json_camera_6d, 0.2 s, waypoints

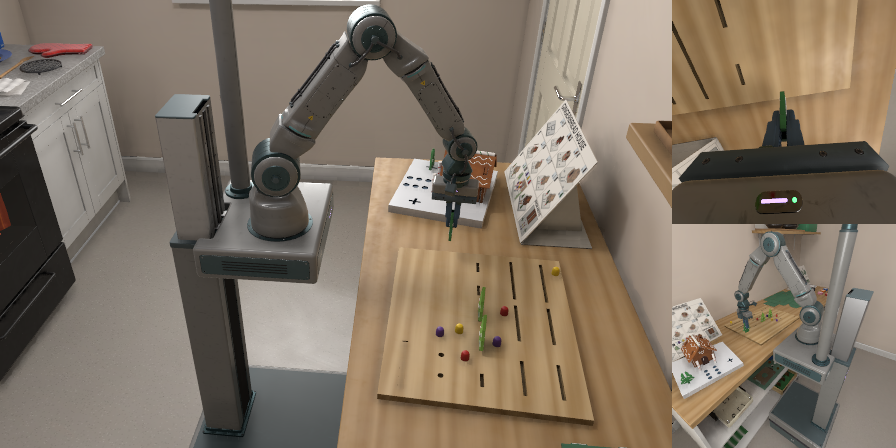R 302 -6 1595, 2 84 55, -97 -12 21, 6. Base. Camera 984, -1 -84 -55
{"arm": {"position": [0.302, -0.006, 1.595], "rotation": [-0.241, 0.533, -0.811, -0.970, -0.117, 0.211], "gripper": 0.006}, "base": [0.000, 0.000, 0.000]}

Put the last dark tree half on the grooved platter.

{"arm": {"position": [0.286, -0.034, 1.636], "rotation": [-0.266, 0.533, -0.803, -0.964, -0.137, 0.228], "gripper": 0.004}, "base": [0.000, 0.000, 0.000]}
